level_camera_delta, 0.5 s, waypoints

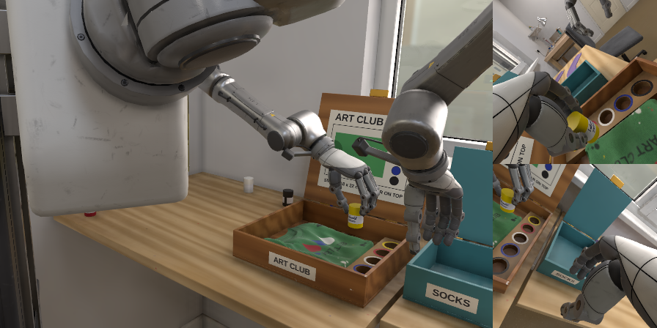R 306 294 665, 0 100 0, 75 0 66, 49, tips 13 18 134, 25 84 135, 7 83 135, -11 84 131. L 263 338 934, 27 96 -6, -71 24 66, 28, tips 15 -28 134, 25 -72 135, 6 -73 135, -11 -67 131. Base. Camera 471, 1 25 97, 100 -2 0

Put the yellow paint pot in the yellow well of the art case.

R500500500500500500501t500500500i500500500m500500500r500500500 L564507517501503500485t499487497i500507498m500504499r500500500 B500500500
